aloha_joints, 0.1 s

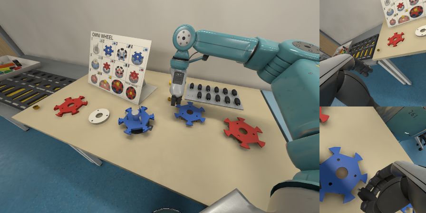R joints 116 48 -91 98 113 -93 -93, 509 -236 81, 35 -17 -92, -74 55 -38, 20, tips 15 29 124, 24 63 125, 7 64 125. L joints -59 83 134 120 104 -109 26, 331 437 268, 0 0 -100, -100 0 0, 96, tips 15 12 123, 21 -106 124, 4 -106 125. Torso joints 177. Base. Head -23 44. Camera 203 -31 382, 66 -27 -70, -38 -92 0
[-1.034, 1.442, 2.339, 2.094, 1.824, -1.897, 0.455, 1.00, 0.015, 0.012, 0.123, 0.021, -0.106, 0.124, 0.004, -0.106, 0.125, 2.025, 0.835, -1.591, 1.712, 1.978, -1.626, -1.632, 0.21, 0.015, 0.029, 0.124, 0.024, 0.063, 0.125, 0.007, 0.064, 0.125, 0.177, 0.000, 0.000, 0.000, -0.393, 0.773]

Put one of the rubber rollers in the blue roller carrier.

[-1.035, 1.441, 2.338, 2.095, 1.823, -1.895, 0.454, 1.00, 0.015, 0.012, 0.123, 0.021, -0.106, 0.124, 0.004, -0.106, 0.125, 2.012, 0.805, -1.555, 1.802, 1.955, -1.662, -1.816, 0.05, 0.015, 0.034, 0.123, 0.023, 0.060, 0.124, 0.006, 0.062, 0.125, 0.178, 0.000, 0.000, 0.000, -0.391, 0.773]
